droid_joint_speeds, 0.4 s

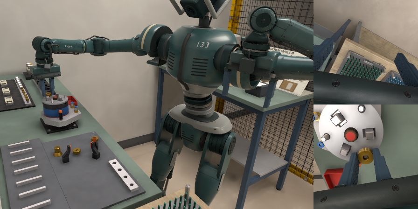R joints 48 75 -40 89 -100 98 -73, 425 -502 135, 0 0 -100, 99 -14 0, 25. L joints 131 80 -94 137 -57 109 -118, 253 290 302, 0 0 -100, 0 100 0, 110. Torso joints 467. Base. Camera 933 519 536, -72 -58 -38, -64 76 6

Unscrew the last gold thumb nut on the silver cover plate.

[0.05, 0.01, -0.06, -0.01, 0.01, -0.02, -2.15, 1.00, 0.00, 0.00, 0.00, 0.00, 0.00, 0.00, 0.00, 0.00, 0.000, 0.000, 0.000, 0.000]
